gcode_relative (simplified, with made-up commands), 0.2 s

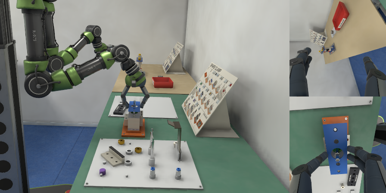R 459 -210 913, -2 1 -100, -97 24 2, 46, tips 0 -33 145, 12 30 146, -12 30 146. L 468 491 1026, 71 50 -50, -41 -28 -87, 126, tips 0 75 145, 12 -74 147, -12 -74 147. Base. Camera 188 -1301 1282, 27 92 -28, 96 -27 4

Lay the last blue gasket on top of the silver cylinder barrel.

T1 G91 G1 X0.8 Y-0.1 Z-1.4 A0.0 B0.0 C0.0 S30.9
